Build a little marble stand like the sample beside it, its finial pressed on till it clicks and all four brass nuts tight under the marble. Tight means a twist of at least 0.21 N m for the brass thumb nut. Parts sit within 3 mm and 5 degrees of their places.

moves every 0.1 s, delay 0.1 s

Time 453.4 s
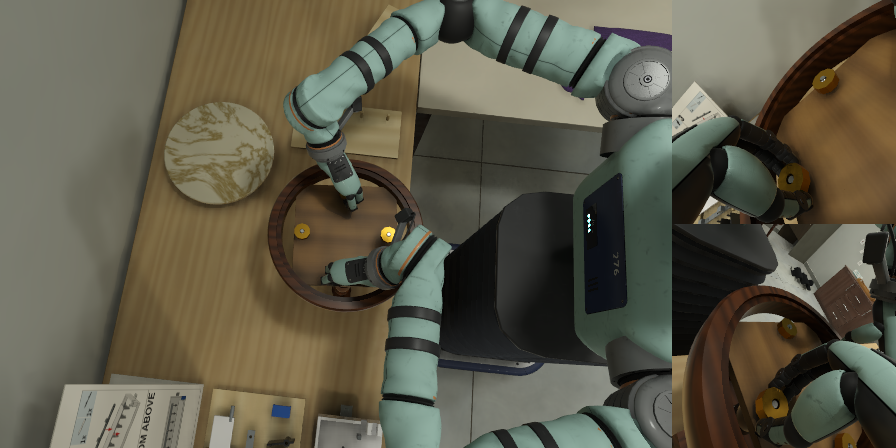C575 R512710323500600500540500409023t511520605i521556606m506555605e556668386 L512710285500600500600500507024t513479605i520442606m505442606e533653214

R501499500500550500500t503512497i499494498m499495498e522492530 L501499500500550500500m500505498
R502498501500552500500t504514496i499493498m499494498 L501499499501552500500t501489497i499507498m500506498
R502498501499553500500m500495498 L501499499501553500500
R502499500499553501500t504515496i498493498m500494498 L500498500501553500500t501489497i499506499
R502499499499552501500 L500498500501553500500
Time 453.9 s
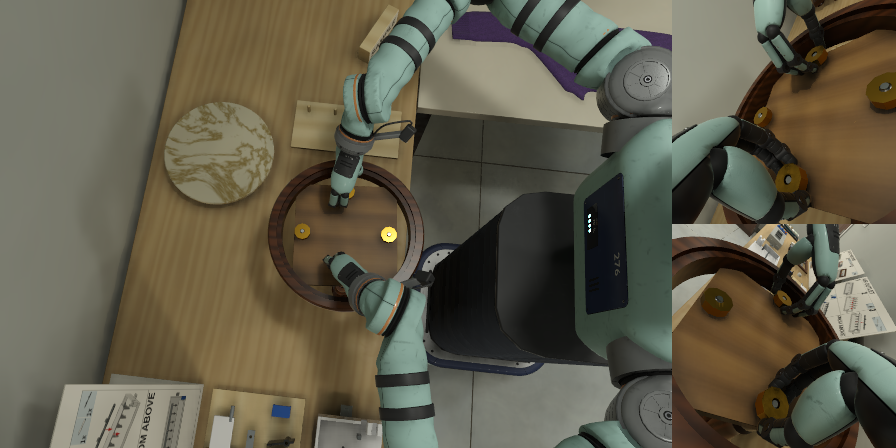C575 R512711324501600501448501415021t511521604i521555605m505553605e567662400 L512711284500600498563499422022t513477604i520443605m505442605e540663195

R502498499499552500500 L500499500501553500500e499514505
R502498499500553500500 L500499501501553499500
R501498498500554500500 L501498501501553499500
R501498498500554501500 L502499501500553499500t499487497i500504499m500504499
R502498498501553501500 L503499501500553499500
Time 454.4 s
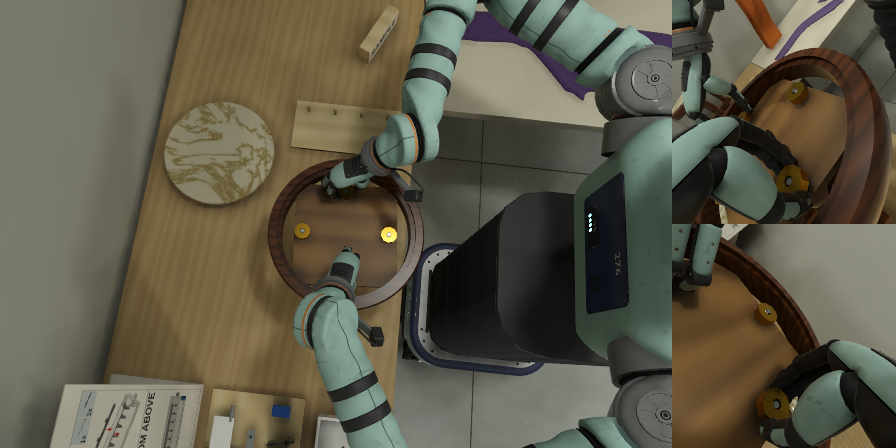C575 R512711324501600499400501499021t510521604i519555605m505554605e563656396 L511711284499600499467499405022t514478604i519444605m505443604e539669199

R501498498501541501500t506514496 L503498502500541499500
R501498498501519501500 L502498502500520500500
R501497498501505500500
Rt507514497
L503498501
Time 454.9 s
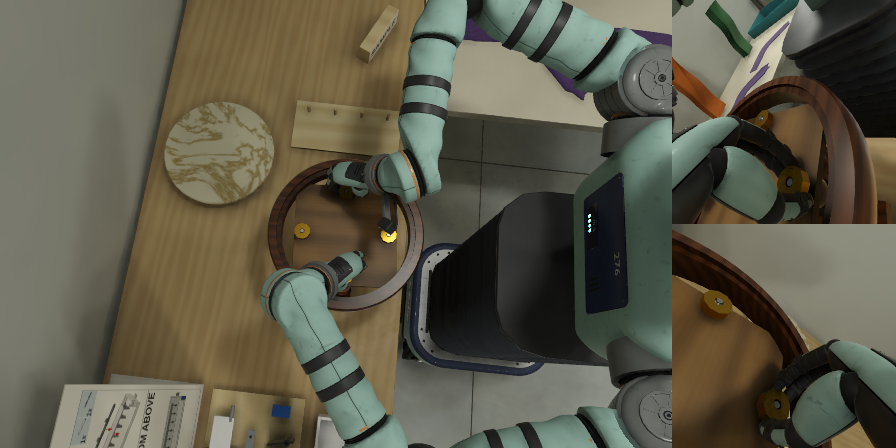C575 R512711324500600499411500545021t510521604i519555605m505554605e555650384 L511711285499600500427500431022t514479604i520445605m506444604e535669212

R501498498501499500500t504507499i500496499m500497499 L503498501500499499500t499493499i500501500m500501500
R501498498500498500500t499500500i500499500m500499500 L503498501500498499500t500499500i500499500m500499500
R501498498500492500500t500499500i500501500m500501500 L503499501500492500500t500501500
R501498498500483500500t500499500i500502500m500502500 L502499500500483500500t500501500i500498500m500498500
R501498498500470500500t501498500i500502500m500502500 L502499500499470499500t500501499i500497500m500497500
